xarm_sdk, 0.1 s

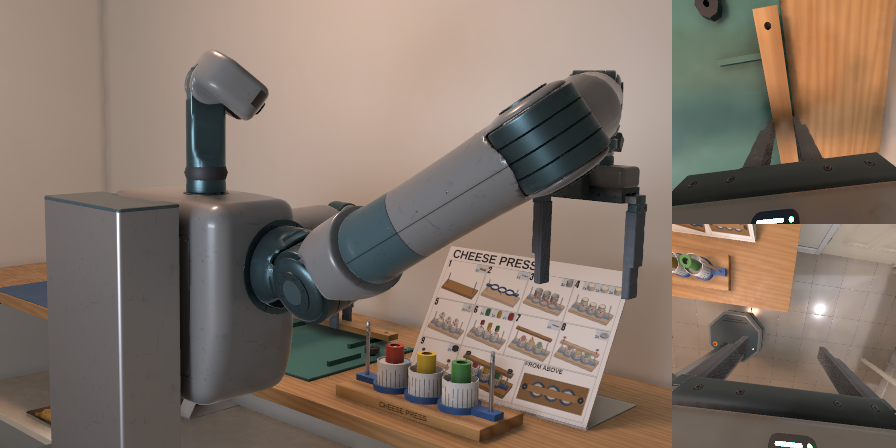R 352 -482 330, 0 0 -100, 0 -100 0, 128. L 775 436 35, 0 0 -100, 100 2 0, 33. Base. Camera -814 -1181 592, 69 71 -14, 72 -70 1
right.set_servo_cartesian([352.2, -481.6, 330.2, -179.9, 0.1, 0.0])
right.set_gripper_position(850)
left.set_servo_cartesian([775.4, 435.6, 35.3, -179.8, 0.0, 91.3])
left.set_gripper_position(220)
base.move(0.0, 0.0, 0.0)

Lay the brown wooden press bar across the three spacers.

right.set_servo_cartesian([351.9, -481.8, 330.3, -179.9, 0.1, 0.0])
left.set_servo_cartesian([775.1, 434.4, 78.6, -179.8, 0.0, 91.3])
left.set_gripper_position(136)
base.move(-0.1, -0.1, 0.0)
